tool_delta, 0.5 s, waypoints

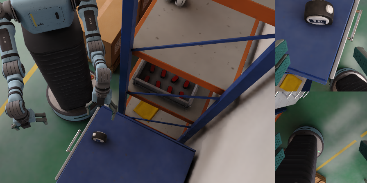R -419 1241 354, 0 100 0, -94 0 -33, 120. L -79 1158 388, -6 88 -46, -99 -1 11, 106. Camera 2367, 8 91 41, 100 -8 0

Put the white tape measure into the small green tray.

R500500500 L546493597494540508500
